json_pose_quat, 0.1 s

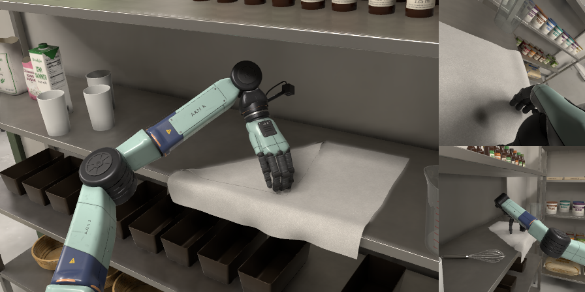R 506 330 18, 0 -1 -100, 24 -97 1, 69, tips 15 5 125, 21 89 125, 4 89 125, -13 90 122, -27 92 108. Camera 245 -662 640, 12 88 -46, 98 -17 -8
{"arm": {"position": [0.506, 0.330, 0.018], "rotation": [0.004, 0.993, 0.120, -0.001], "gripper": 0.069, "thumb": [0.015, 0.005, 0.125], "index": [0.021, 0.089, 0.125], "middle": [0.004, 0.089, 0.125], "ring": [-0.013, 0.090, 0.122], "little": [-0.027, 0.092, 0.108]}}

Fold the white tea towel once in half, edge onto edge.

{"arm": {"position": [0.506, 0.330, 0.015], "rotation": [0.007, 0.992, 0.122, 0.000], "gripper": 0.070, "little": [-0.027, 0.092, 0.109]}}
